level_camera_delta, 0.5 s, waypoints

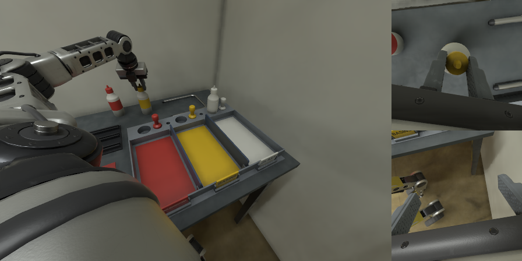R 354 186 53, -25 84 49, 89 0 45, 110. L -268 274 615, -4 93 38, 100 0 10, 28. Base. Head 42 42. Camera 1240, 0 67 74, 100 0 0

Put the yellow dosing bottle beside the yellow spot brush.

R500500500 L528459489499509500490 B500500500
